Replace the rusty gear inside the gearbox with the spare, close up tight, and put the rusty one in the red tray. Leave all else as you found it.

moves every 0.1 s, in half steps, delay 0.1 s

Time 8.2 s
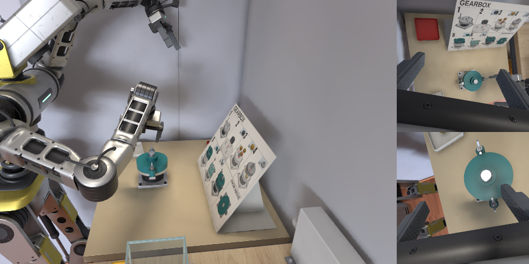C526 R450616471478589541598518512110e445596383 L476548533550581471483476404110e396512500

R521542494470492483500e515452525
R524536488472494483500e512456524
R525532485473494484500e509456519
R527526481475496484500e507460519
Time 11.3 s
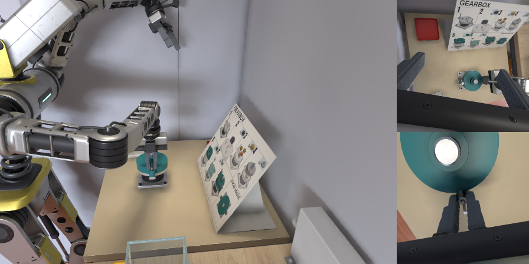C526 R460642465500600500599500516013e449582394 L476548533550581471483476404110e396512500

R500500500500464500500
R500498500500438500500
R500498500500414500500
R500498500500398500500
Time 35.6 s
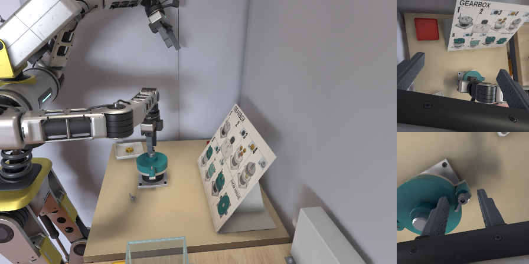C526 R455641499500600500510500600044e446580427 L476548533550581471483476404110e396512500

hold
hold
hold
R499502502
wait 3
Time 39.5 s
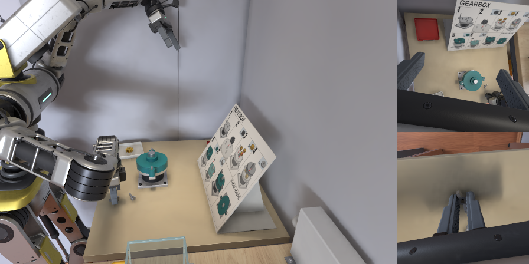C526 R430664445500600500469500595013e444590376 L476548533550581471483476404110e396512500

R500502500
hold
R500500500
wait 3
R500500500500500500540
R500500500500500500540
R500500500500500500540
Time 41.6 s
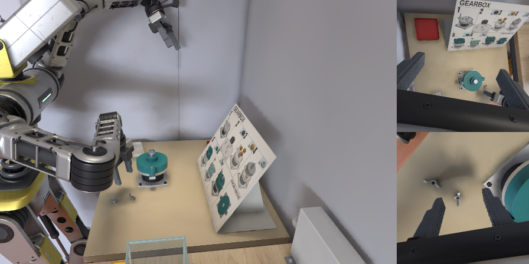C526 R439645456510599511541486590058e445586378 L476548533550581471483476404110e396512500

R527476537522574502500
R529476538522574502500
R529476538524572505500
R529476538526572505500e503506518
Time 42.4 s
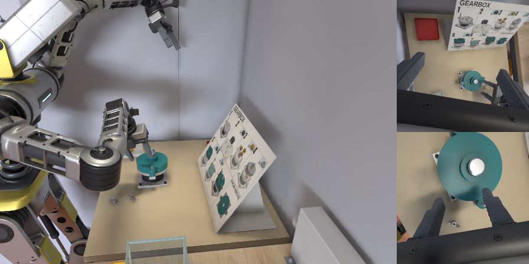C526 R451634472524593528597476497058e447590385 L476548533550581471483476404110e396512500

R529476538533568514500
R527478537533566516500
R523508530528554512500
R517546522521540508500
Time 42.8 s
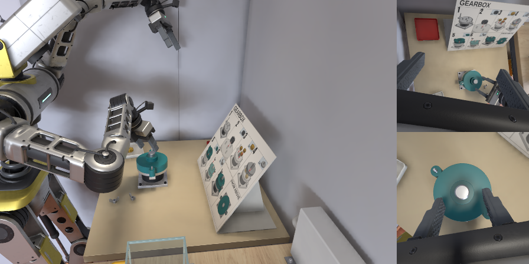C526 R457629481530588536584493446058e447594390 L476548533550581471483476404110e396512500

R509558511511522505500
R503548505
R500526500
hold
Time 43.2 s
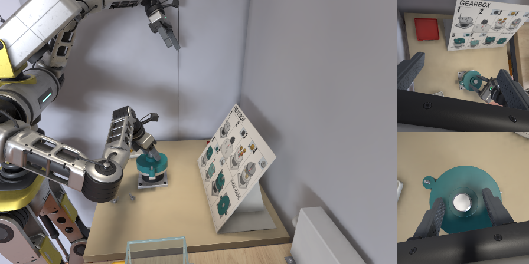C526 R458640483532587537576500435058e444602391 L476548533550581471483476404110e396512500

hold
R500502500
R500502500500500500460
R500500500500500500460
R500500500500500500460
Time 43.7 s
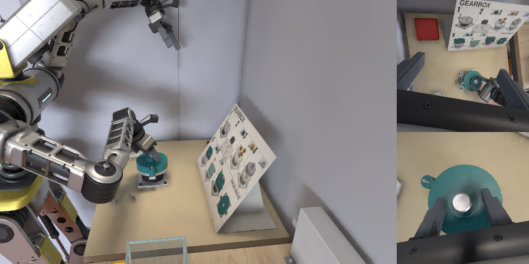C526 R458641483532587538576500435043e444603391 L476548533550581471483476404110e396512500

R500500500500500500490
R500500500500500500490
R500500500500500500490
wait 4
R500480500
R500458500
R500434500
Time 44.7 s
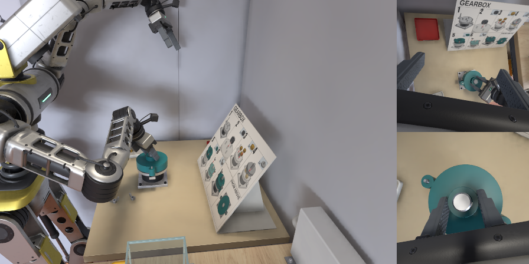C526 R458638483532587538576500435043e444602391 L476548533550581471483476404110e396512500

R501418496
R512412481500504500500
R523420459500506500500
R539462432500510500500
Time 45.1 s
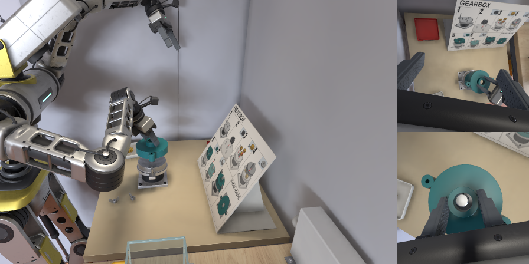C526 R460621480533587537575500434043e447595391 L476548533550581471483476404110e396512500

R549506412500514500500
R554530403500514500500
R554534403501514498500e462508410
R550544408500514500500e461508422
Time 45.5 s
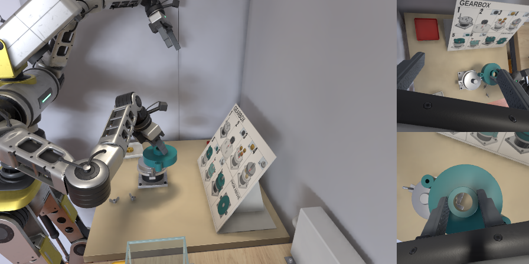C526 R471622461536587534568500427043e443593376 L476548533550581471483476404110e396512500

R545558419500512500500e460516438
R533580445500508500500e464528458
R517598470e473536479
R505600489498502499500e479538492
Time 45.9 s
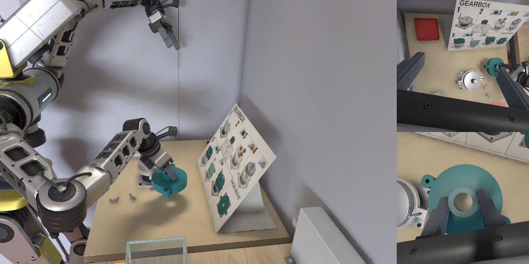C526 R479638446538587531563500422043e435597362 L476548533550581471483476404110e396512500

R499588498e485534500
R498562501
R498536501
R500512500
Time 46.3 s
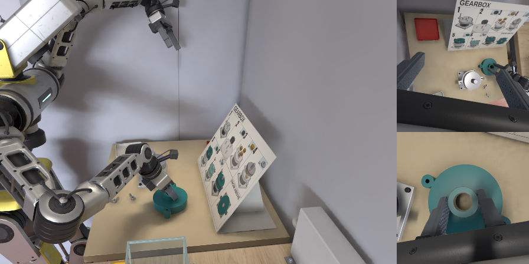C526 R479654445539587530562500422043e431604362 L476548533550581471483476404110e396512500

hold
hold
hold
R500500500502500501513
hold
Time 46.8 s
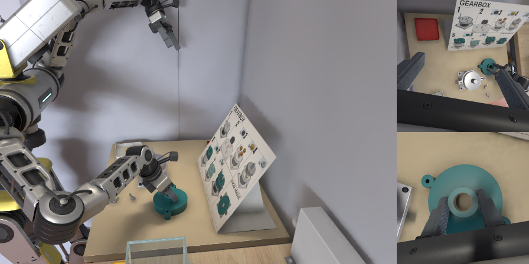C526 R479656445539587530562500422043e431605362 L476548533550581471483476404110e396512500

R498502499500500500500
hold
R498490499
R500466500
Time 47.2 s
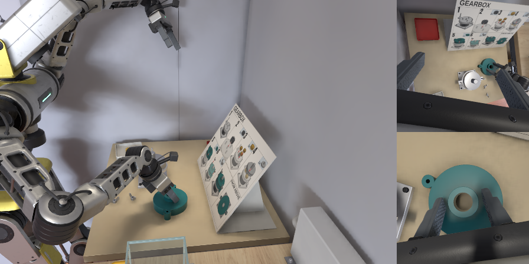C526 R479656445539587531562500422056e431605361 L476548533550581471483476404110e396512500

R498440506
R493418517500496500500
R479416537498492501500
R464434565497486503500
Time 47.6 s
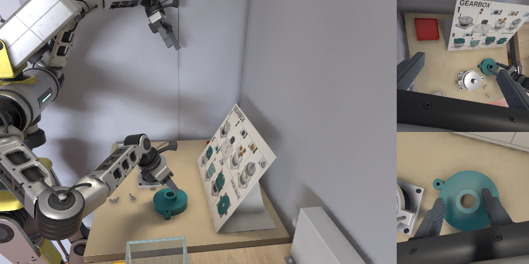C526 R478644447539587532563500422056e433601362 L476548533550581471483476404110e396512500

R454454586497482503500
R449468594498480501500e540488576
R447474595498478501500
R447476595499478504500
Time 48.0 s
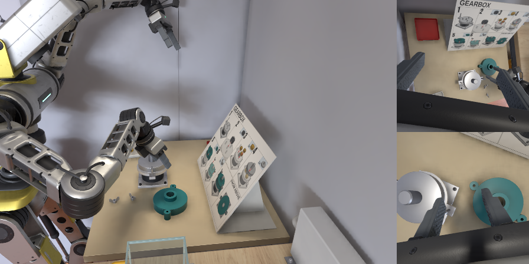C526 R469632464533588534572499431056e441598375 L476548533550581471483476404110e396512500

R454498584499482502500
R467536563499486502500
R481556536500490500500
R492552514500496500500
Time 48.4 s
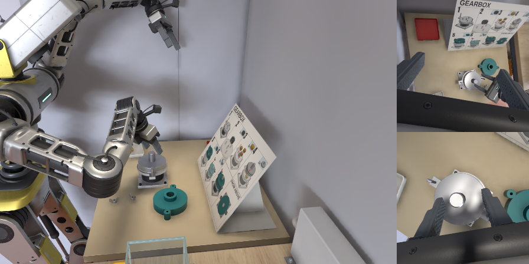C526 R459633481527589537581500441056e445599390 L475548533550581471483476404110e396512500

R498534501
R500516500
hold
hold
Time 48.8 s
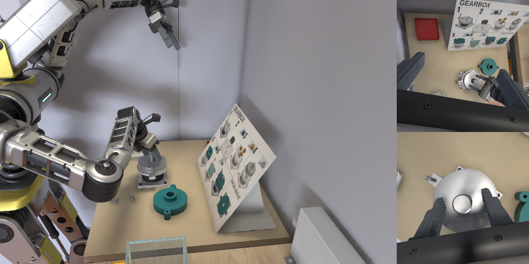C526 R458641483526589537582500443056e444603391 L476548533550581471483476404110e396512500

hold
R500498500500500500460
R500498500500500500460
R500500500500500500462
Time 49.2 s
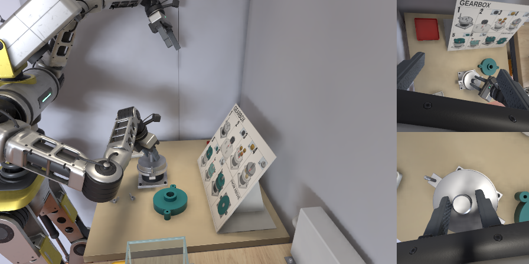C526 R458641483526589537582500443026e444603391 L476548533550581471483476404110e396512500

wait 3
R500486500
R500468500
R498444499
R488432497
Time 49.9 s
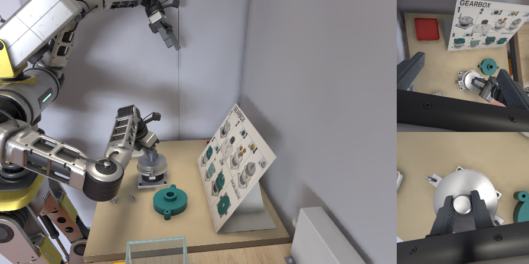C526 R458638483526589537582500443026e445601391 L476548533550581471483476404110e396512500

R459446484502498499500
R429470473502494501500
R415494464500494500500
R411512463500494500500
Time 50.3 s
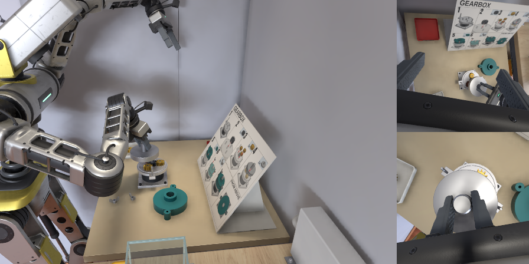C526 R450628480525589538583500444026e446598389 L476548533550581471483476404110e396512500

R414532466500494500500
R426550470
R454572480500498500500
R479588492e475540478
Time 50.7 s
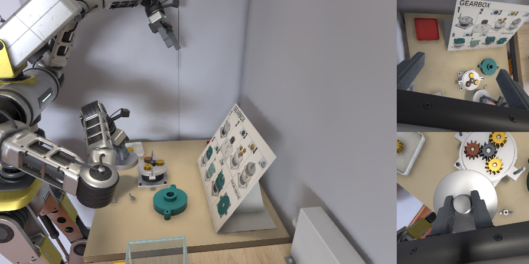C526 R432635472525589539585500447026e443603385 L476548533550581471483476404110e396512500

R495584496
R499568498
R498546499
R498526499
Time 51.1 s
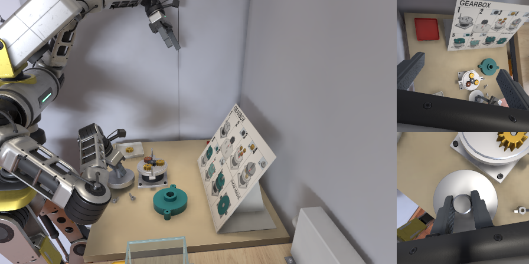C526 R430653471524589539585500447026e437611381 L476548533550581471483476404110e396512500

R500510500
hold
hold
R500496500
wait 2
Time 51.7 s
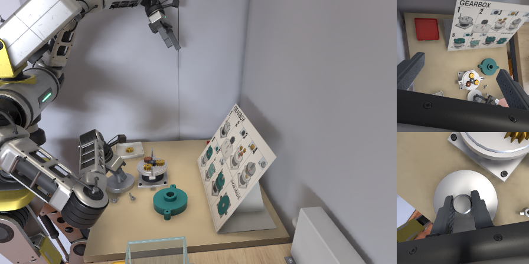C526 R430656471524589539585500448026e436613381 L476548533550581471483476404110e396512500

hold
R500500500500500500520
hold
hold
hold
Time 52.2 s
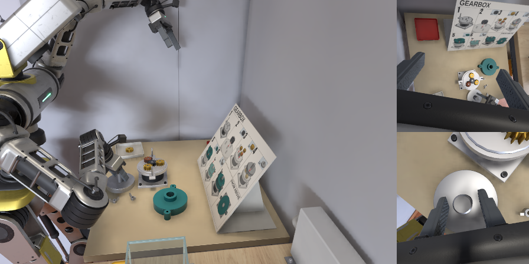C526 R430656472524589539585500448046e436613381 L476548533550581471483476404110e396512500

R500494500
R500472500
R500446500500498500500
R504418501498494501500
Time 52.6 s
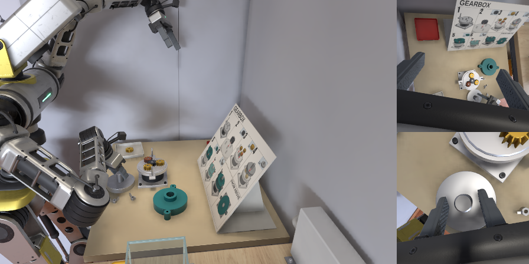C526 R430652471524589539585500448046e437612381 L476548533550581471483476404110e396512500

R510416507498482501500
R523446519495462503500
R534480527493448504500
R538498528494442505500
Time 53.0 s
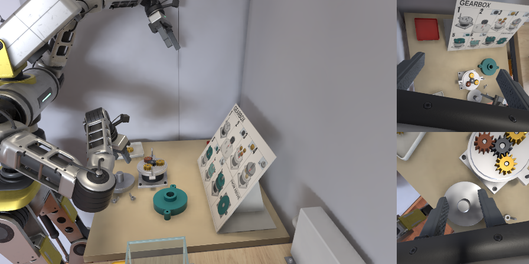C526 R433638474515590540594500466046e442603383 L475548533550581471483476404110e396512500

R538506528499440504500
R538508528501440504500
R538508528505440504500
R538506528508440502500
